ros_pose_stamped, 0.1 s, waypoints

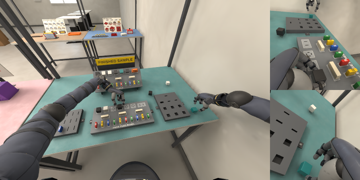R 467 -404 73, 0 0 -100, 100 6 0, 25, tips 15 19 124, 15 75 125, 7 43 74, -10 40 66, -22 39 60. L 491 104 45, -70 -15 -70, -20 98 -1, 12, tips 18 -27 124, 17 -63 125, 6 -45 63, -11 -43 56, -22 -42 51. Base. Head 0 45. Camera 129 0 555, 71 0 -71, 0 -100 0
right_pose: {position: {x: 0.4666, y: -0.4036, z: 0.0726}, orientation: {x: 0.684, y: 0.729, z: -0.001, w: 0.001}}
right_gripper: {position: 0.0253}
right_thumb: {thumb_x: 0.0150, thumb_y: 0.0186, thumb_z: 0.1242}
right_index: {index_x: 0.0153, index_y: 0.0746, index_z: 0.1252}
right_middle: {middle_x: 0.0065, middle_y: 0.0433, middle_z: 0.0741}
right_ring: {ring_x: -0.0102, ring_y: 0.0401, ring_z: 0.0663}
right_little: {little_x: -0.0215, little_y: 0.0388, little_z: 0.0598}
left_pose: {position: {x: 0.4906, y: 0.1043, z: 0.0451}, orientation: {x: 0.090, y: -0.917, z: 0.045, w: 0.386}}
left_gripper: {position: 0.0123}
left_thumb: {thumb_x: 0.0176, thumb_y: -0.0269, thumb_z: 0.1240}
left_index: {index_x: 0.0168, index_y: -0.0631, index_z: 0.1250}
left_middle: {middle_x: 0.0062, middle_y: -0.0452, middle_z: 0.0632}
left_ring: {ring_x: -0.0106, ring_y: -0.0426, ring_z: 0.0563}
left_little: {little_x: -0.0221, little_y: -0.0419, little_z: 0.0508}
base: {forward: 0.0000, left: 0.0000, turn_left: 0.000}
head: {pan: 0.002, tilt: 0.786}

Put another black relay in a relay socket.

right_pose: {position: {x: 0.4683, y: -0.4036, z: 0.0717}, orientation: {x: 0.688, y: 0.726, z: -0.001, w: 0.001}}
right_thumb: {thumb_x: 0.0150, thumb_y: 0.0185, thumb_z: 0.1242}
right_index: {index_x: 0.0153, index_y: 0.0745, index_z: 0.1252}
right_middle: {middle_x: 0.0065, middle_y: 0.0436, middle_z: 0.0736}
right_ring: {ring_x: -0.0102, ring_y: 0.0400, ring_z: 0.0663}
right_little: {little_x: -0.0213, little_y: 0.0387, little_z: 0.0598}
left_pose: {position: {x: 0.4897, y: 0.1043, z: 0.0333}, orientation: {x: 0.089, y: -0.918, z: 0.039, w: 0.384}}
left_gripper: {position: 0.0000}
left_thumb: {thumb_x: 0.0166, thumb_y: -0.0576, thumb_z: 0.1130}
left_index: {index_x: 0.0204, index_y: -0.0349, index_z: 0.1123}
left_middle: {middle_x: 0.0062, middle_y: -0.0448, middle_z: 0.0626}
left_ring: {ring_x: -0.0098, ring_y: -0.0428, ring_z: 0.0566}
left_little: {little_x: -0.0217, little_y: -0.0419, little_z: 0.0508}
head: {pan: -0.002, tilt: 0.786}
